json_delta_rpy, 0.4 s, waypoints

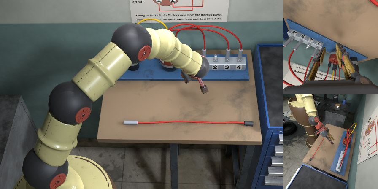R 552 -522 1065, 57 -4 -82, -27 93 -23, 40. Camera -588 -288 2455, 61 -1 -79, -11 -99 -7

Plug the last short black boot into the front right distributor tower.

{"arm": {"position": {"x": -68.3, "y": -70.3, "z": -20.2}, "rotation": {"roll": -6.2, "pitch": 16.8, "yaw": 17.7}}}
